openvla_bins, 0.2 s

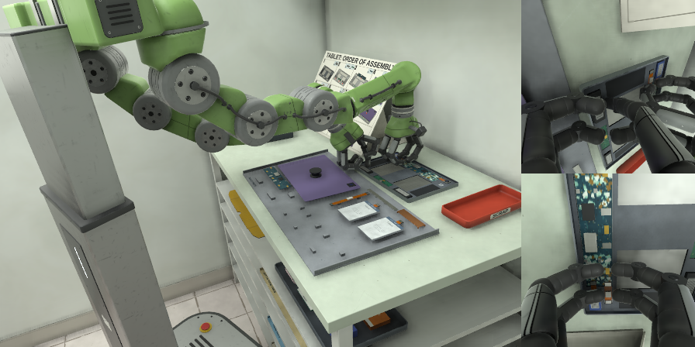R 419 -34 1142, 13 89 45, -92 27 -27, 8, tips 18 -12 130, 18 11 131, -18 12 131, -18 -12 131. L 316 -29 1136, 63 70 34, 76 -64 -11, 0, tips 0 0 147, 18 -11 108, -18 -11 108, -18 11 109. Base. Camera 540, -12 -89 -45

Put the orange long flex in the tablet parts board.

128 129 129 128 128 128 16 128 128 128 128 128 128 128 128 128 128 128 128 128 128 128 128 128 128 0 128 128 128 128 128 128 128 128 128 128 128 128 128 128 128
